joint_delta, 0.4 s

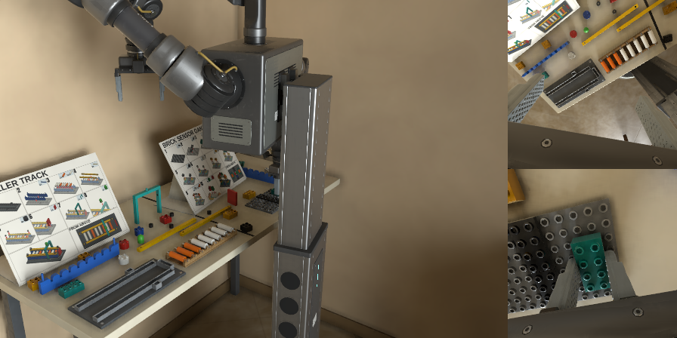R joints 36 79 -123 119 -4 -38 -70, 111 -463 29, 1 -1 -100, -21 -98 0, 30. L joints 133 17 -99 127 -67 35 -37, 370 100 511, 0 0 -100, -87 -49 0, 110. Torso joints 904. Base. Camera -477 1355 855, 34 -87 -36, -93 -37 2

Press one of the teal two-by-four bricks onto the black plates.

R490480500471509515505470 L501494500494499502499500 T499 B500500500
